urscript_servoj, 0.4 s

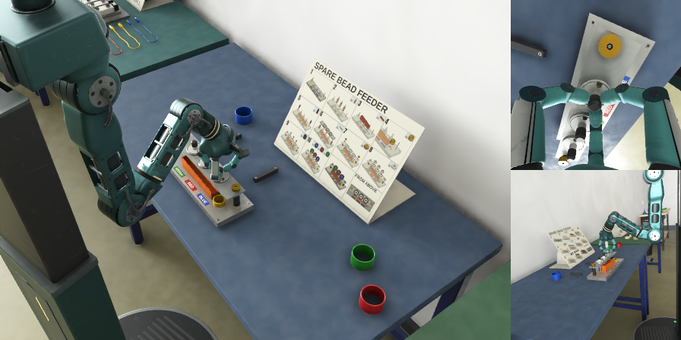R joints 1 -5 132 -16 -90 -160, 380 -33 90, 0 0 -100, -90 44 0, 18, tips 0 -19 135, 14 8 135, -15 9 135. Torso joints 721. Base. Camera -346 -779 1078, 55 47 -69, 64 -77 -1
servoj([0.0090, -0.0835, 2.2972, -0.2814, -1.5660, -2.7875])
rq_move(224)
set_thumb([0.000, -0.019, 0.135])
set_index([0.014, 0.008, 0.135])
set_middle([-0.015, 0.009, 0.135])
set_torso([0.721])
set_base([0.000, 0.000, 0.0000])

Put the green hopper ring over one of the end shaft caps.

servoj([0.0078, -0.0584, 2.3372, -0.2830, -1.6285, -2.8050])
rq_move(154)
set_thumb([0.000, -0.038, 0.145])
set_index([0.035, 0.020, 0.148])
set_middle([-0.035, 0.020, 0.147])
set_base([0.000, 0.000, -0.0004])
